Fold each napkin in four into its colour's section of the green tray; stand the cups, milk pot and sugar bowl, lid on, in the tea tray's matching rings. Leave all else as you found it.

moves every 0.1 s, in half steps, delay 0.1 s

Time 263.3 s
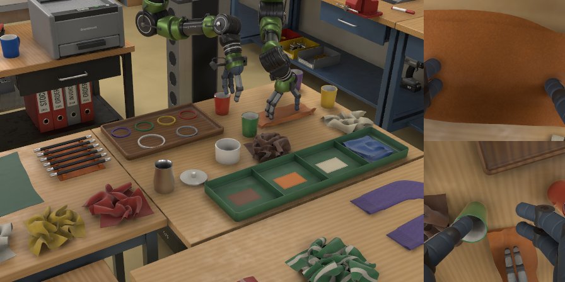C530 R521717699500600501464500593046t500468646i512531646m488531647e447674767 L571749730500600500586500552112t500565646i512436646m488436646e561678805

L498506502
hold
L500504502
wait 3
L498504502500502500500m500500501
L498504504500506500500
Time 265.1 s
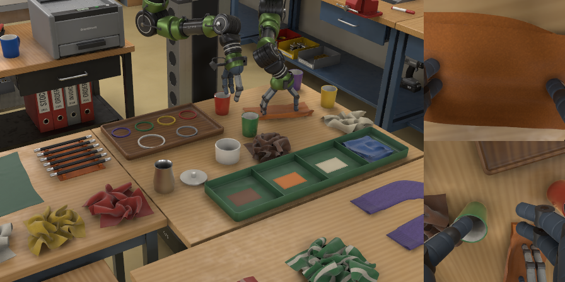C530 R521717699500600501464500593046t500468646i512531646m488531647e447674767 L568749736500600500598501519114t500566645i512435647m488435647e562678816

L489506525502540498500
L492506519500538498500i500501500
L496506515500538500500t500496501i500503501m500503501
L497506510500540500500t500492501i500506501m500506501
L497504508500540498500t500490502i500507502m500508502
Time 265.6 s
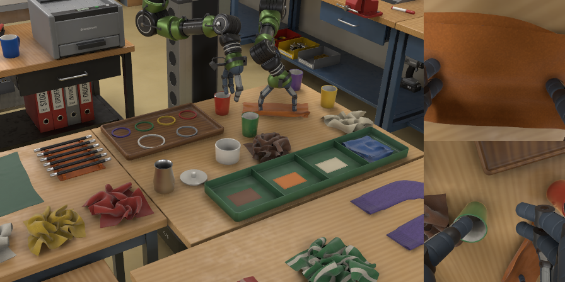C530 R521716699500600500464500593046t500468646i512531646m488531647e447674767 L566749739500600500600500493113t500566646i512436647m488436647e564677824

L497506506500540498500i500506501m500507501
L498506504500540498500t500495501m500504501
L498506504502540500500t500499500i500502500m500502500
L498506504500540500500t500501500
L498506504500540498500t500501499m500500499
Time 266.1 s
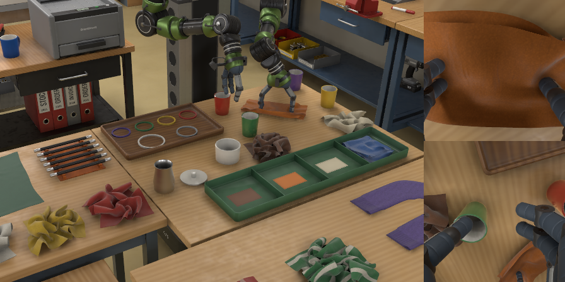C530 R521716699500600500464500593046t500468646i512531646m488531647e447674767 L566749740500600500594500467101t500559647i512440647m488441647e565676828

L498506504500540498500t500501499i500500499
L498506502500540500500
L500506504500540500500
L500504504500540500500i500502500m500501500
L500504504500540498500t500499500
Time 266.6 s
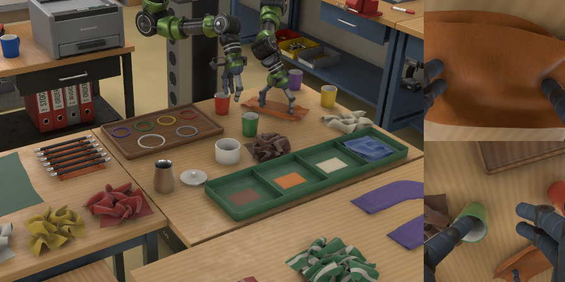C530 R521716699500600500464500593046t500468646i512531646m488531647e447674767 L565749740500600500583500444104t500561645i512439646m488440646e565675832

L498506502500540498500
L498506502498540500500m500502500
L498506504498540500500t500499500
L500504504498538500500
L500504504500536498500i500502501
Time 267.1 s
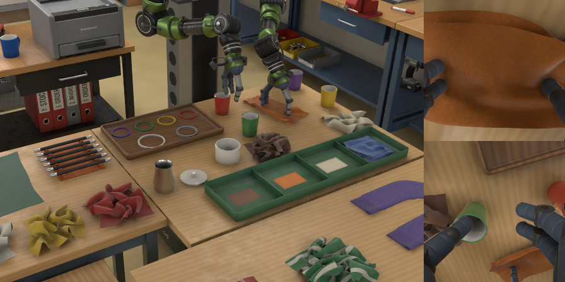C530 R521716699500600500464500593046t500468646i512531646m488531647e447674767 L565749740500600500565500424103t500560645i512440646m488441646e565674836

L500506504500532498500t500498501
L500506502500526498500
L500506502498518500500
Lt500499500i500503500
L500506502500506500500
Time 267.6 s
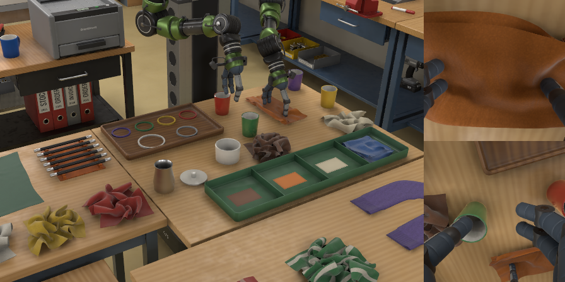C530 R521716699500600500464500593046t500468646i512531646m488531647e447674767 L565749740500600500550500414102t500560646i512439646m488441646e564673839

hold
Lm500501501
hold
Lm500502501
Lm500501501
L500506504t500503501i500497501m500497501
Lt500508501i500492501m500492501
Lt500510500i500490500m500490500
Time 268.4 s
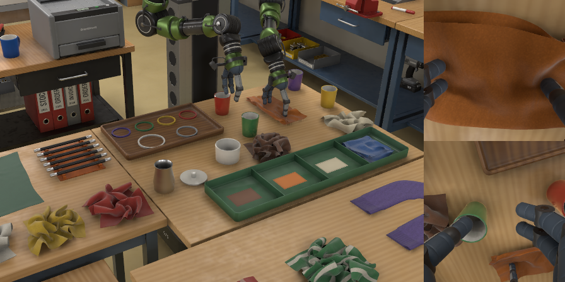C530 R521716699500600500464500593046t500468646i512531646m488531647e447674767 L565749740500600500549501413102t500560645i512441646m488441647e564673839

Lt500509500i500492500m500491500
Lt500506499i500495499m500494499
Lt500505499
Lt500505499i500498500m500496499
Lt500504499m500496499
Li500499500
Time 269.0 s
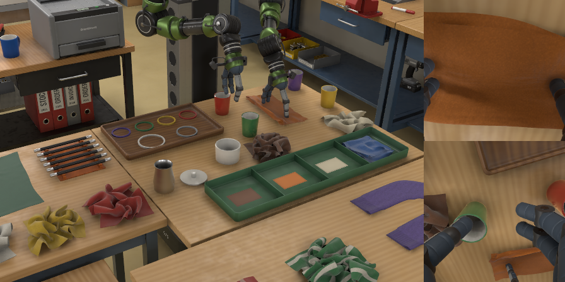C530 R521716699500600500464500593046t500468646i512531646m488531647e447674767 L565749740500600500549500413124t500571646i512429647m488431647e564673839

Lt500500499i500502501m500499500
Lt500494502i500506502m500504501
L500504502t500488503i500510503m500509502
Lt500488503i500511502m500509502
Lt500490503i500508502
L500508504500500500500t500495501i500504501m500503501
Lt500499500i500501500m500501500
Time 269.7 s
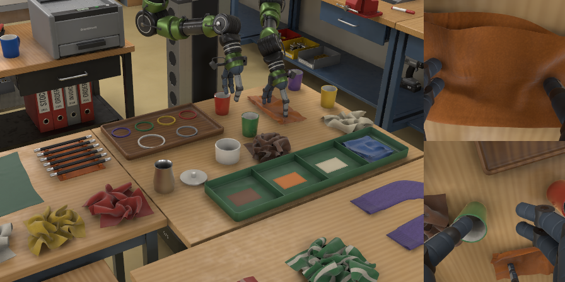C530 R521716699500600500464500593046t500468646i512531646m488531647e447674767 L565749740500600500549500413110t500564648i512436648m488437648e564673839

Lt500501499i500500499m500500499
Lt500502499i500499499m500499499
hold
R502500502 L502498502
R505502505500498500500 L502486502
R512506513498496500500 L502474502
R516508520498494500500 L500466502t500501500
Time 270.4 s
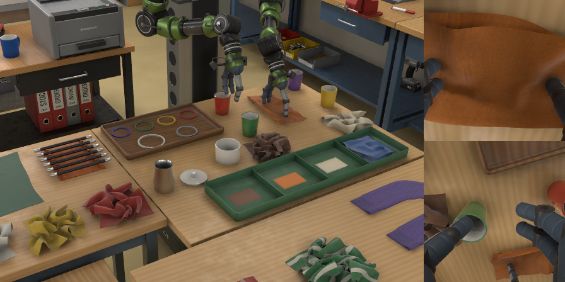C530 R521717699500600500464500593046t500468646i512531646m488531647e447675767 L565749740500600500549500413113t500566646i512435647m488436647e564673840

R517508522 L500470502t500505499i500496499m500495499
R498498500500500500500 L498502502
Lt500503499
Lm500498500
L500504500i500499500
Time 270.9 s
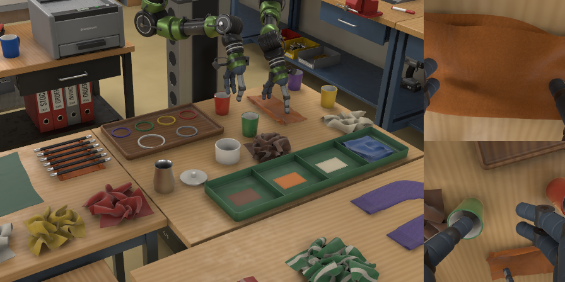C530 R523717701500600500462500593046t500468646i512531646m488531647e446674766 L565746741500600500549500413121t500570646i512432647m488432646e564673840

hold
R500500502 L500498500t500497500i500503500m500503500
R519508524500496498500 L504484504t500489500i500512500m500511500
R540518552502490496500 L509464507498502502500t500488500i500512500m500512500
R557526572502486496500 L516462512496502504500t500488500i500512500m500512500
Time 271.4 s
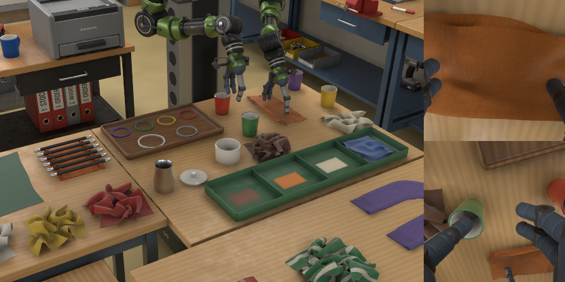C530 R524718702500600500462500592046t500468646i512531646m488531647e446674766 L566745741500600500549500413109t500564646i512438647m488437647e564673840

R563530577502486496500 L520468516t500489500i500512500m500512500
R563530577504488496500 L522482518496502504500t500488500i500512500m500512500
R563530573504488496500 L520490518t500488500i500512500m500512500
R561532571504490496500 L520496516498504502500t500489500i500512500m500512500
R560536567504490496500 L520498514498504502500t500488500i500512500m500512500
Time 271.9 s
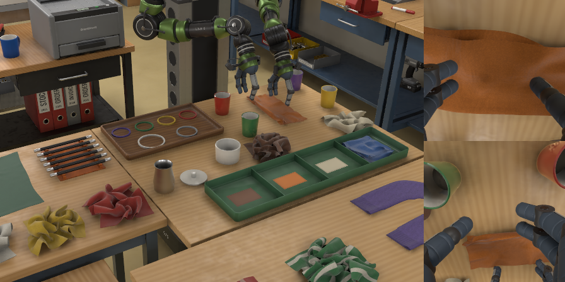C530 R536723717503600501454500589046t500468646i512531646m488531647e445675760 L569740744497600498547500412074t500546646i512455647m488455647e561671845

R558538566502492496500 L520500512498504502500t500488500i500512500m500512500
R558540564502492496500 L517500510498504504500t500497500i500502500m500502500
R556544562502492496500 L515500508t500499500i500501500m500501500
R555546558504492496500 L511500507498504504500t500497500i500502500m500502500
R548548551 Lt500489498i500508499m500509499
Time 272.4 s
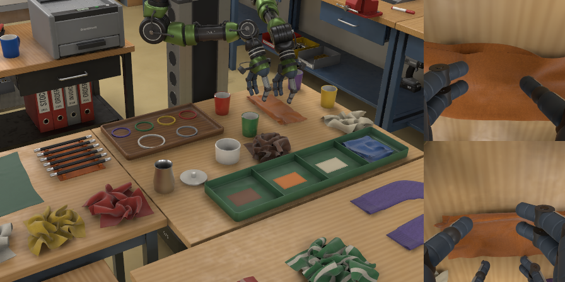C530 R547731728505600502449501586046t500468646i512531646m488531647e450676754 L573740746495600497545500411055t500536646i512464647m488464647e556670847

R543548543 L502502502t500496500i500504500m500505500
R532544532500498498500 L500504502t500493498i500506499m500506499
R525536523 L500506500t500503500i500500501m500499500
R514524514 Lt500502500
hold
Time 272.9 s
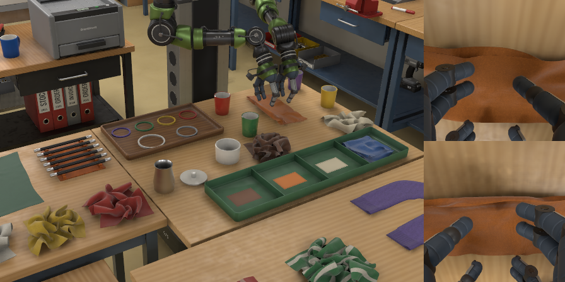C530 R555740737506600503447501585046t500468646i512531646m488531647e457677752 L574741746494600497544500410042t500529644i512470646m488471646e555670847

Lt500502501i500499500
R500500502
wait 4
R500500498
hold
hold
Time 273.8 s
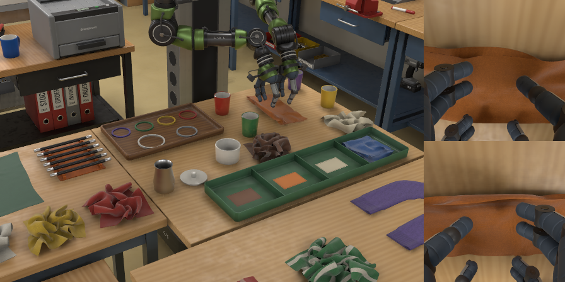C530 R556741737506600503447501585046t500468646i512531646m488531647e457677752 L574741746494600497544500410046t500533646i512469647m488469646e555670847

hold
R500504500 L498504502
R500508502 L498508500
R500516502 L498516500
R500522502502502498500 L498522498
R500526502 L498526498
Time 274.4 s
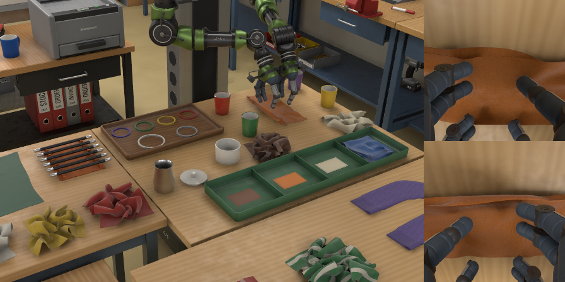C530 R556743737506600503447501585046t500468646i512531646m488531647e458677752 L574742746494600497544500410046t500533646i512469647m488469646e555670847

R500526502 L496526498
R502524502 L496524498
R502518502500500498500 L496518500
L498512500
hold
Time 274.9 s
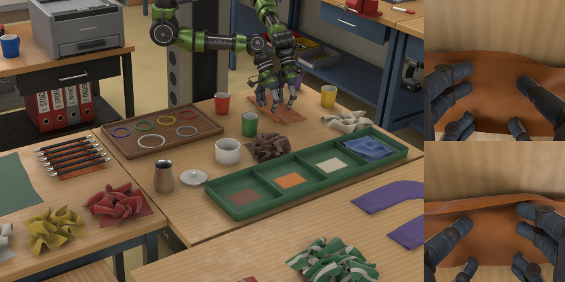C530 R557747737507600504448501585046t500468646i512531646m488531647e459678752 L573747746494600497544500410046t500533646i512469647m488469646e555670846

hold
R498500500
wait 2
L500500500
R500504500 L500504500
R500506500 L498506500
R500508500 L498508500
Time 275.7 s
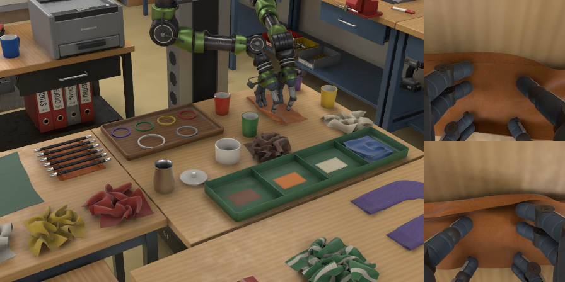C530 R557748737508600504448501585046t500468646i512531646m488531647e458678752 L573748745494600497544500410046t500533646i512469647m488469646e555670845

R500508500 L498510500
R498510500 L498510500
hold
R498506500i500500501
hold
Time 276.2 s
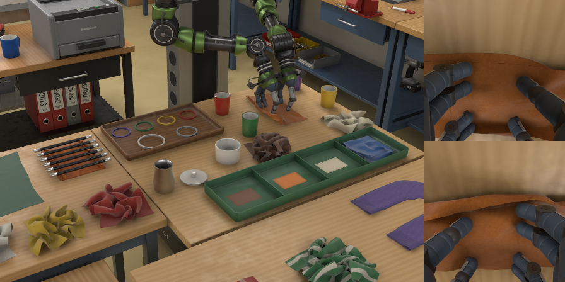C530 R557749737508600504447501585046t500468646i512531645m488531647e459677752 L573749746494600497544500410046t500532646i512469646m488469646e556671845

L500506500
Ri500501502
Li500500502
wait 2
Rt500505500i500496501m500495500 Lt500495500i500504501m500504500
Li500505500
Rt500505500i500495500m500495500 Lt500495500m500504500
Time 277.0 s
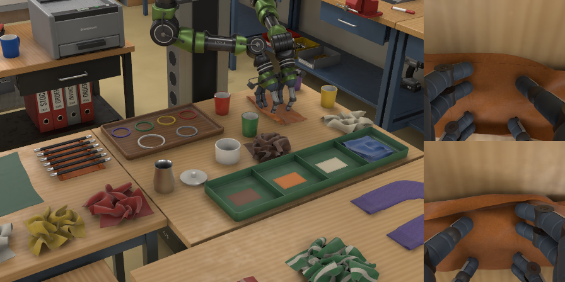C530 R557749737507600504448500585043t500469646i512530646m488529647e459678752 L573749746494600498544501410043t500530646i512470646m488470646e555671845

R500506500t500505500i500495500m500495500 L500506500t500495500m500504500
Rt500505500m500495500 Lt500495500i500504501m500504501
R500504498t500505500m500495500 Lt500495500m500504501
Rt500505500i500496501m500495500 L500506500t500495500i500499501m500504500
R500506498t500505500m500495500 Lt500495500m500506500
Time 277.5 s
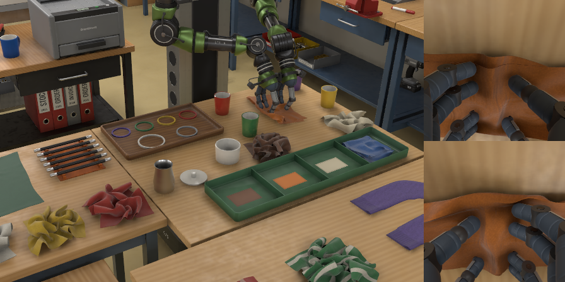C530 R557749738507600504448501585030t500477646i512526646m488522647e459678752 L573749746494600497544500410032t500523646i512473646m488476647e555671845

Rt500505500i500496501m500495500 L500508500t500495500m500506500
Rt500505500i500495500m500495500 Lt500495500m500505500
Rt500505500m500495500 Lt500495500m500506500
Rt500505500i500495500m500495500 Lt500495500m500506500
Rt500505500m500495500 Lt500495500m500506500
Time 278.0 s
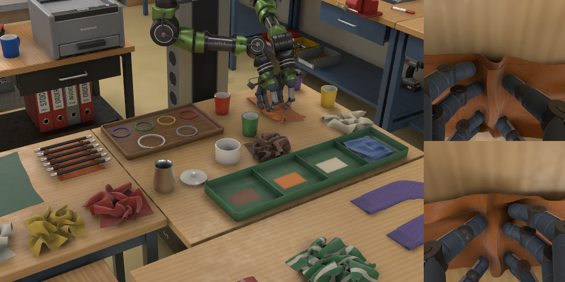C530 R557749737508600504448501585018t500484646i512523646m488515647e459678752 L573749745494600497544500410022t500516646i512472646m488482647e555671845

Rt500505500i500496501m500495500 Lt500495500m500507499
Rt500505500i500496501m500495500 Lt500495500m500507499
Rt500505500m500494500 Lt500495500m500507499
Rt500505500i500496501m500494500 Lt500495500m500506500
Rt500506499i500495500m500494499 Lt500494500m500507500
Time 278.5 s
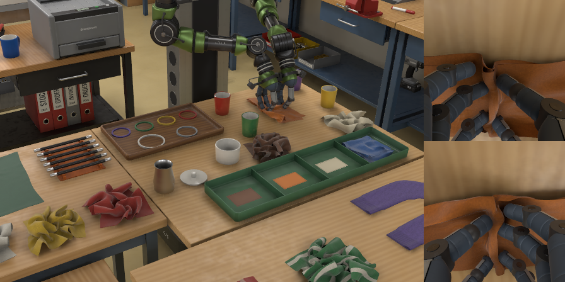C530 R557749737508600504448501585006t500490646i512518646m488509647e459678752 L573749745494600497544500410014t500510646i512472646m488487647e555671845

Rt500506499i500495500m500493499 Lt500498499i500500501m500503498
Rt500502499i500494500m500497499 L498508502t500494497i500504500m500507497
Lt500490496i500507499m500510496
Ri500497500 Lt500489495i500508499m500511496
R498506500t500508497i500496498m500493497 Lt500488494i500510498m500512495
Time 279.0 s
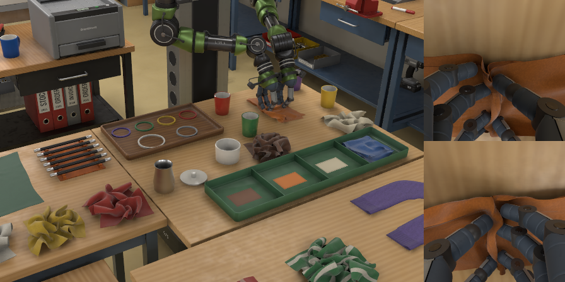C530 R557749737508600504448501585004t500490646i512515647m488508648e459678752 L573749745494600497544500410004t500505644i512475646m488491646e556671845

R498504498t500514494i500492497m500489495 L500504500t500486492i500510497m500514494
Rt500519491i500488495m500485493 Li500509498
Rt500519490i500488495m500485493
Rt500517491m500485493
Lt500486493
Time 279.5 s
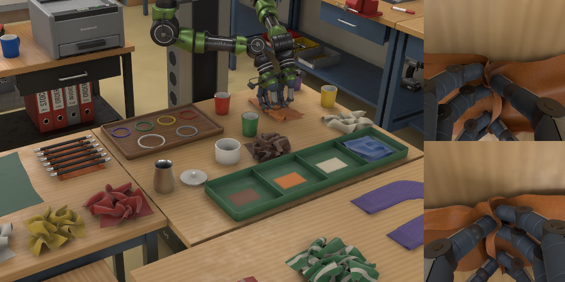C530 R557749737508600504447501585000t500494645i512510645m488506647e459678752 L573749745494600497544500410001t500504644i512481645m488491646e556671845

hold
hold
Li500506498m500515494
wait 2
R496502500 L500502502
R494500501 L500500504
R494494501 L500494504
R492488501 L500486504
R492480501 L502478504
R494474501 L502474504
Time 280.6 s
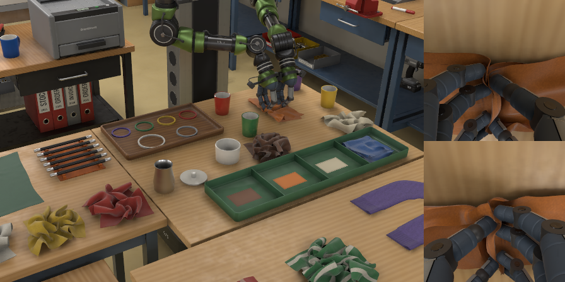C530 R557748737508600504448501585000t500494645i512508644m488506647e458678752 L573748745493600497544500410000t500503644i512482644m488491647e555670845

R496472498 L502472502500498498500
R496472498502498502500 L502470502
R496472496 L502470502
R498470496 L502470502502498500500
R497470494500498500500 L502470500502496500500
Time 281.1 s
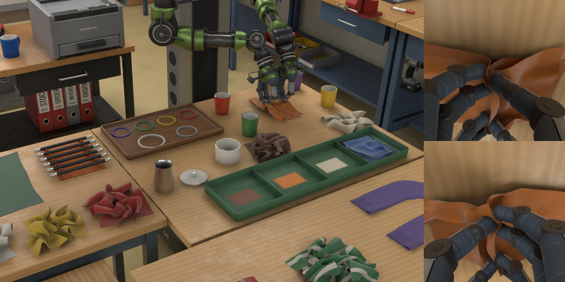C530 R557742737508600505447500585000t500494645i512508644m488506647e458677752 L573742745494600496545499411000t500503644i512482644m488491647e555670847

R497474494 L502476500
R498480496498498500500 L502480500
hold
R498494498
hold
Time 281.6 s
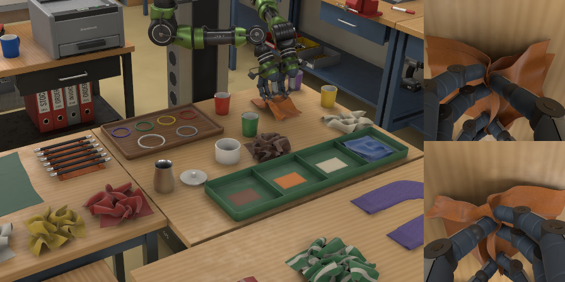C530 R557738737508600504446501584000t500494645i512508644m488506647e457677752 L573738745494600497546500411000t500503644i512482644m488491647e555670847

hold
hold
R498488496 L502488500498500498500
R499474492498498500500 L504474496
R502454486498498498500 L505454491496498498500
R506438479496498498500 L506440485496498498500
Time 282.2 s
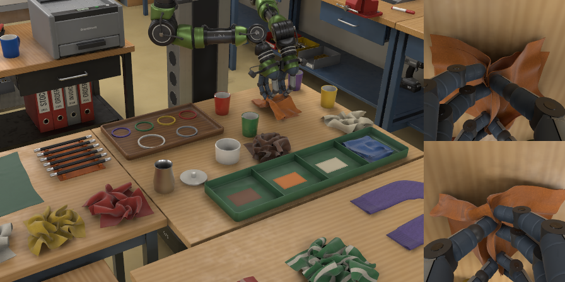C530 R558736736508600504445501584000t500494645i512508644m488506647e457677752 L574736745494600496546499411000t500503644i512482644m488491647e555670847

R509426471494498497500 L507426477494496497500
R510418465494498497500 L508418469492496497500
R511416454489500495500 L509416459489498495500
R510418446487502493500 L508418449487500493500
R509422437485504492500 L507422439485502492500
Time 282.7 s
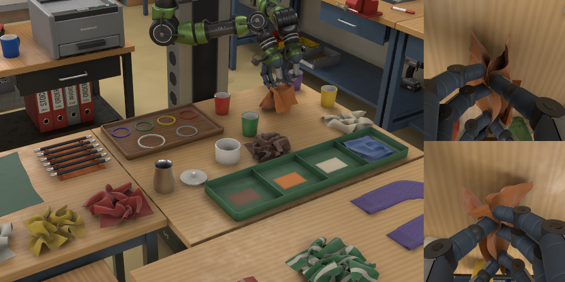C530 R560723731510599501445505583000t500494645i512508644m488506647e459678752 L575723740496600491548494413000t500503644i512482644m488491647e556671845

R506426427485506490500 L504426429483502492500
R501432419485506490500 L503430419483504492500
R498436414485508490500 L500436413483504492500
R495442410485506490500 L497442410483504490500
R495450408485506490500 L497450410483502490500
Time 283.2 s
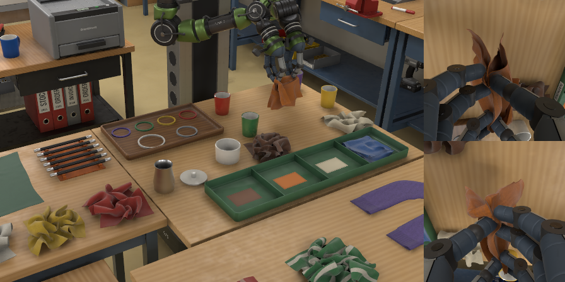C530 R561709716516598491448517584000t500494645i512508644m488506647e461678753 L576709725500598480546482413000t500503644i512483644m488491647e558674835

R491456408485506490500 L495458410485502492500
R489464409487508489500 L492464410485502492500
R483468407487508491500 L487466409485502494500
R479470408489508491500 L481470408485502494500
R477472406489508491500 L479472406485500494500
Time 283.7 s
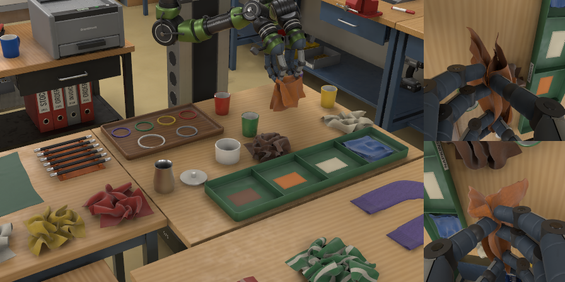C530 R560700696523595480454528584000t500494645i512508644m488506647e463678753 L575699705506595469543470415000t500503644i512483644m488491647e561677821

R474472402489508489500 L475474404487500493500
R472474401489508489500 L472476403487500493500
R470478401489508489500 L472478401487502493500
R470480401489508491500 L474482400485502494500
R472482401489508491500 L474484400485502496500
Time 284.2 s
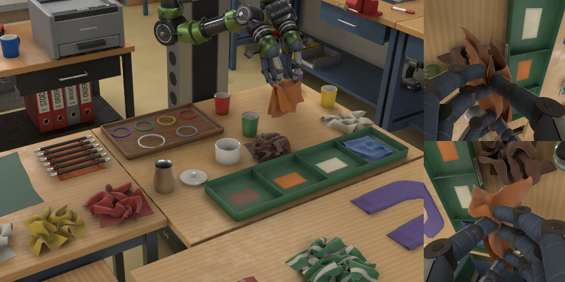C530 R555695678528592474460536584000t500494645i512508644m488506647e465678753 L571695687509592462541462417000t500503644i512483644m488491647e561678805

R476484400489508491500 L478486402485500496500
R480486400487508491500 L482488401485500496500
R484490401487508491500 L487490403487500493500
R488492401489506491500 L491492402487500493500
R492492398489504491500 L494494400487500493500
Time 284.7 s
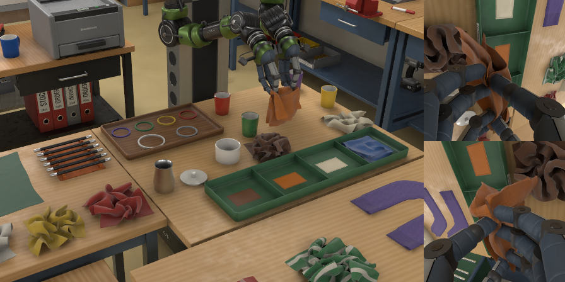C530 R551692655532588465467545583000t500495645i512508644m488507647e470678749 L566692664513587453539452422000t500503644i512483644m488491647e560676789

R494492396489502493500 L496496398489500493500
R496494396487502493500 L498496398489500493500
R498494396487500493500 L500496395489500493500
R502494395487500493500 L504496397489500493500
R508494396489500493500 L510498400489502493500
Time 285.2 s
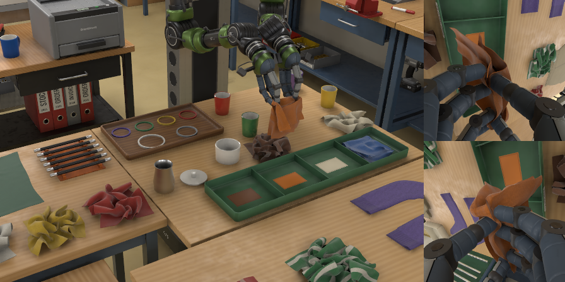C530 R550691634536584458470552580000t500495645i512508644m488507647e476677740 L566691643517583447537445425000t500503644i512483644m488491647e558670773

R517496401489502493500 L521498405489502493500
R527496406489502493500 L529500408489500493500
R536500413487500493500 L540504413487500493500
R543504416487500493500 L547508418487500493500
R545512424489500493500 L548514426489500495500i500505499
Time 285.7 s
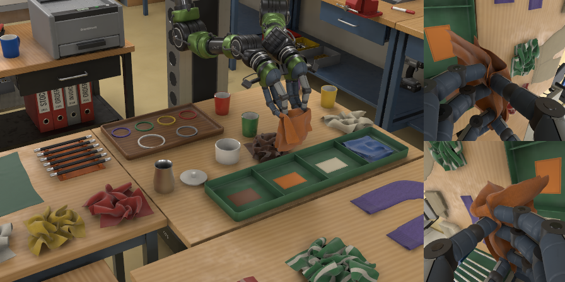C530 R555691614539579452473559576000t500495645i512508644m488506647e482674728 L570691623520578441534438430000t500503644i512483644m488491647e558662757

R542514433491500495500 L545518434491500495500
R534514446492500497500 L536518447494500497500
R526510461494500497500 L528514463494500497500t500486493
R518506478 L520508480
hold
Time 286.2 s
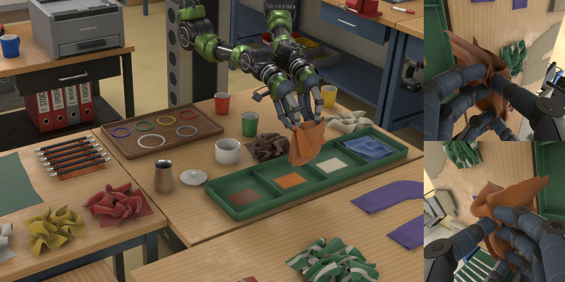C530 R562694602542575448475564572000t500495645i512508644m488506647e488669718 L577694611523574437532433433000t500503644i512483645m488491647e560652745

Lm500516493
Li500505498
hold
hold
R500500504 L503504506
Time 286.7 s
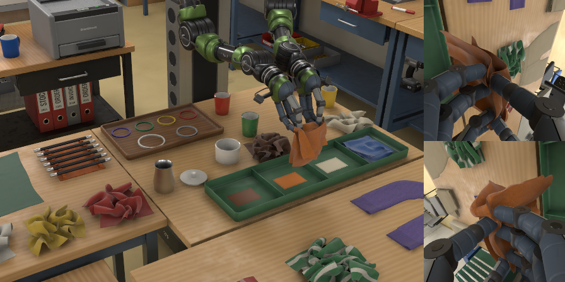C530 R563694601542574448475565572000t500495645i512508644m488506647e489668716 L578694610523573436532432434000t500503644i512483644m488491647e560651743

R500508504e502510498 L503512506e502510498
R500524504e502526498 L503528508e502526498
R500544504e502542498 L503546508e502542498
R500560504e502550498 L503562506e504548496
R500566504e502554498 L503570506e503550494
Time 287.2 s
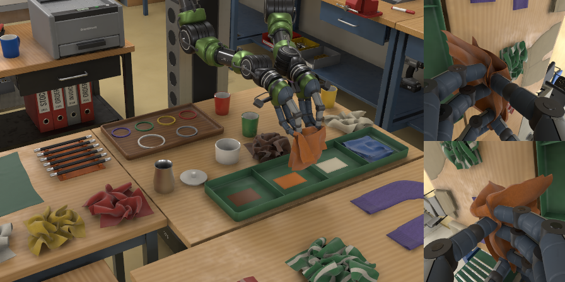C530 R563699601542574448475565572000t500495645i512508644m488507647e489671716 L578699610523573436532432434000t500503644i512483644m488491647e560654743

R500562504e502554498 L503566506e504552496
R500556504e502554498 L503558506e502554498
R500554504e502554498 L503558508e502554498
R501552506e502554498 L503556508e502554498
R500552504e502554498 L503556508e502554498
